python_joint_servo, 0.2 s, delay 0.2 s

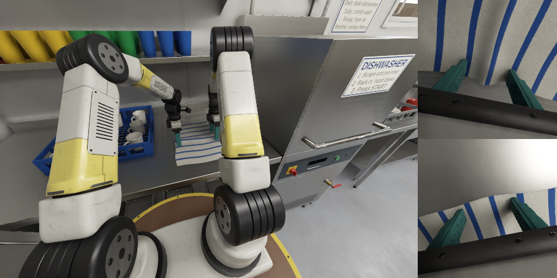R joints -1 38 -17 93 2 48 -103, 632 -268 14, 0 0 -100, -100 1 0, 79. L joints -13 45 13 88 -22 53 -54, 628 -48 14, 0 0 -100, -100 0 0, 70. Camera -52 -26 516, 77 -23 -60, -29 -96 0
right.servo_j([-0.024, 0.659, -0.292, 1.623, 0.034, 0.846, -1.790])
right.gripper.move(0.079)
left.servo_j([-0.228, 0.785, 0.220, 1.533, -0.382, 0.934, -0.940])
left.gripper.move(0.070)

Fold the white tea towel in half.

right.servo_j([-0.020, 0.668, -0.290, 1.611, 0.035, 0.841, -1.790])
right.gripper.move(0.059)
left.servo_j([-0.224, 0.796, 0.221, 1.516, -0.382, 0.939, -0.949])
left.gripper.move(0.050)
